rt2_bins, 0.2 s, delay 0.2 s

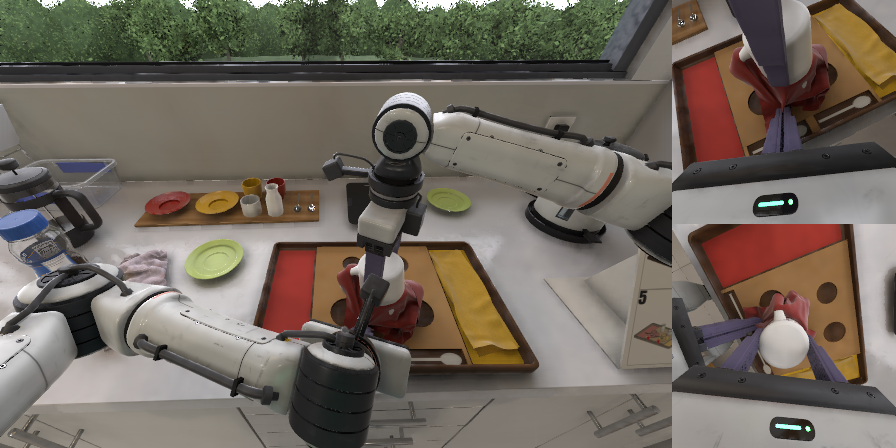R 448 -98 107, -1 -1 -100, 86 -51 0, 77. L 387 -63 32, 59 -22 -78, -35 -94 0, 2. Base. Head -3 39. Camera 156 -5 467, 78 -4 -63, -5 -100 0

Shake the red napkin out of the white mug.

0 127 129 131 128 128 128 121 128 128 128 128 128 128 255 128 128 128 128 128
